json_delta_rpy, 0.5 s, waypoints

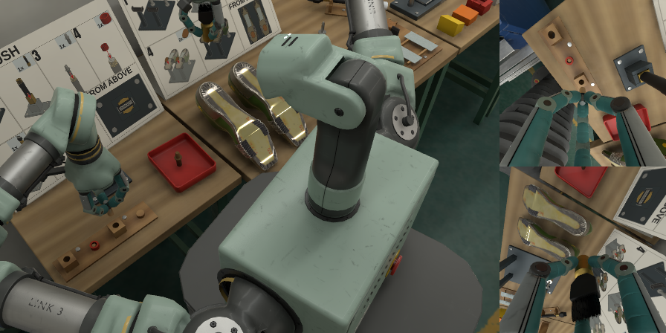R 495 -345 240, 0 0 -100, 96 -28 1, 21, tips 0 -16 147, 15 9 146, -18 10 147. L 447 58 107, 0 0 -100, 97 -23 0, 6, tips 0 11 146, 10 -6 147, -9 -5 147. Base. Camera -93 349 895, 36 -51 -78, -83 -56 -1

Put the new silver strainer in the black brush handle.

{"right": {"position": {"x": 0.0, "y": 0.1, "z": 0.3}, "grip": 0.04, "thumb": {"thumb_x": -1.0, "thumb_y": 2.4, "thumb_z": -0.9}, "index": {"index_x": -6.1, "index_y": -0.1, "index_z": -1.9}, "middle": {"middle_x": 10.2, "middle_y": -4.7, "middle_z": -4.1}}, "left": {"position": {"x": 30.7, "y": -20.7, "z": 88.7}, "rotation": {"roll": 0.0, "pitch": 0.1, "yaw": 0.0}, "grip": 0.00, "thumb": {"thumb_x": 0.0, "thumb_y": -4.0, "thumb_z": -1.9}, "index": {"index_x": -6.1, "index_y": 3.0, "index_z": -2.8}, "middle": {"middle_x": 6.3, "middle_y": 3.5, "middle_z": -3.6}}}
